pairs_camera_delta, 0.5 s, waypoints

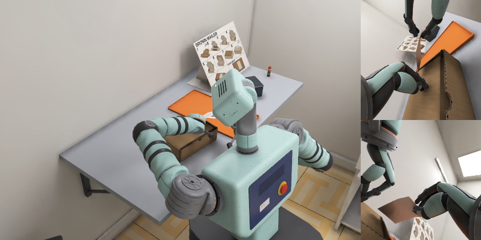R 175 -24 1657, -55 -20 81, -18 -92 -35, 6, tips 14 31 103, 18 48 104, 4 49 104. L 69 41 1674, -14 56 82, -21 79 -58, 0, tips 11 -46 100, 17 -35 102, 3 -40 104. Base. Camera 1098, 0 -81 -59

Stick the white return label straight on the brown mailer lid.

R: position x=+0 y=+0 z=+1 grip=-1 thumb thumb_x=+0 thumb_y=+0 thumb_z=+0 index index_x=+0 index_y=+0 index_z=+0 middle middle_x=+0 middle_y=+0 middle_z=+0 | L: position x=+0 y=-8 z=-6 rotation rx=-0.1 ry=+0.0 rz=+0.0 thumb thumb_x=+6 thumb_y=-24 thumb_z=-17 index index_x=-3 index_y=+16 index_z=-11 middle middle_x=+2 middle_y=+11 middle_z=-7 | base forward=+0 left=+0 turn_left=+0.0
